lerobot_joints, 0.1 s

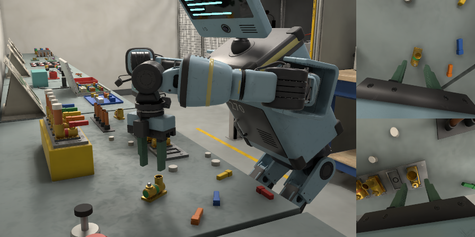R joints 127 42 -83 114 -83 98 -107, 461 -172 74, 0 0 -100, 0 -100 0, 44. L joints 135 45 -96 74 -82 95 -121, 607 344 87, -1 0 -100, -50 87 0, 44. Torso joints 331. Base. Camera 877 1118 408, -39 -89 -25, -91 40 -1
{"right_j1.pos": 126.5, "right_j2.pos": 42.2, "right_j3.pos": -83.0, "right_j4.pos": 114.2, "right_j5.pos": -82.9, "right_j6.pos": 97.8, "right_j7.pos": -107.0, "right_grip.pos": 40, "left_j1.pos": 134.7, "left_j2.pos": 45.2, "left_j3.pos": -96.2, "left_j4.pos": 74.5, "left_j5.pos": -82.2, "left_j6.pos": 95.3, "left_j7.pos": -120.9, "left_grip.pos": 40, "t1.pos": 330.8, "forward.pos": 0.0, "left.pos": 0.0, "turn_left.pos": 0.0}

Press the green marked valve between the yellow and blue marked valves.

{"right_j1.pos": 128.0, "right_j2.pos": 45.3, "right_j3.pos": -81.5, "right_j4.pos": 113.9, "right_j5.pos": -81.1, "right_j6.pos": 99.8, "right_j7.pos": -107.1, "right_grip.pos": 40, "left_j1.pos": 134.7, "left_j2.pos": 45.1, "left_j3.pos": -96.2, "left_j4.pos": 74.5, "left_j5.pos": -82.2, "left_j6.pos": 95.3, "left_j7.pos": -120.9, "left_grip.pos": 40, "t1.pos": 330.8, "forward.pos": -0.1, "left.pos": 0.1, "turn_left.pos": 0.0}
